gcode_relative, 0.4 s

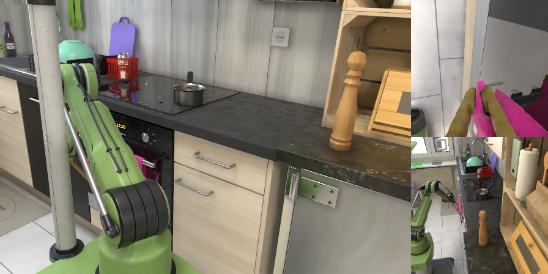R 438 734 512, 39 -33 -86, 91 30 30, 1. Camera -431 -527 1312, 76 54 -36, 59 -81 5

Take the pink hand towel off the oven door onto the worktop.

G91 G1 X-43.7 Y-31.6 Z14.3 A7.9 B6.5 C26.7 S0.0
